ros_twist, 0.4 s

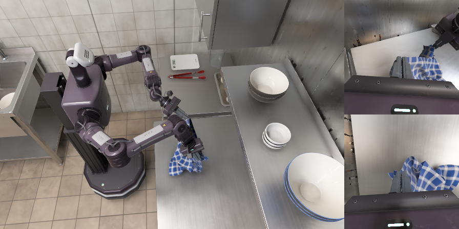R 627 -371 1021, 39 -19 -90, -92 -15 -37, 2. L 584 -143 1080, 77 -54 -35, -58 -82 -1, 2. Camera 463 -913 2172, 3 59 -81, 100 -8 -2

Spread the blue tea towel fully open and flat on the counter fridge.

right_twist: {linear: {x: -0.053, y: -0.070, z: 0.174}, angular: {x: 0.21, y: -0.74, z: -0.51}}
right_gripper: {position: 0.000}
left_twist: {linear: {x: -0.046, y: 0.031, z: 0.131}, angular: {x: -0.13, y: -0.18, z: -0.02}}
left_gripper: {position: 0.000}
